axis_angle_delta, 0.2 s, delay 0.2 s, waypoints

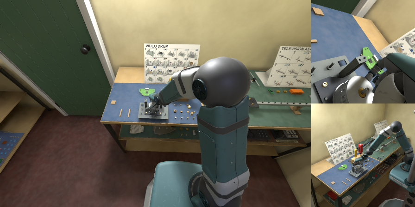R 482 284 69, 1 0 -100, 85 53 1, 36, tips 15 12 114, 15 81 114, 6 44 63. Base. Head 10 53. Camera 13 186 729, 59 11 -80, 18 -98 0

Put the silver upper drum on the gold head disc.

position: 0.0 0.0 0.0; rotation: 0.30 0.08 0.95 0.7; gripper: 2.2; thumb: 0.0 0.1 0.0; index: 0.0 -0.1 0.0; middle: 0.0 0.0 0.0
base: 0.0 0.0 0.0
head: -0.2 0.0
